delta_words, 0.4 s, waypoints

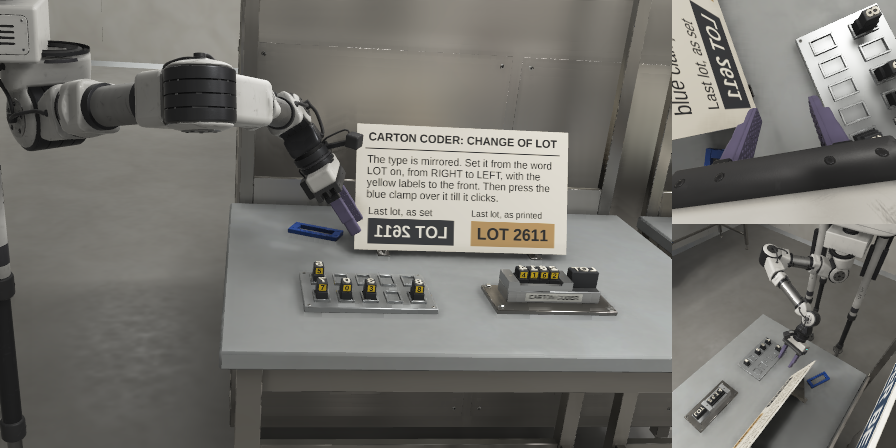R 67 484 1339, 58 81 -4, -8 0 -100, 56. Base. Camera 571, 2 34 94, 100 -7 0

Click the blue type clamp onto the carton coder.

R left 54 down 2 away 79 cw 9 open 7
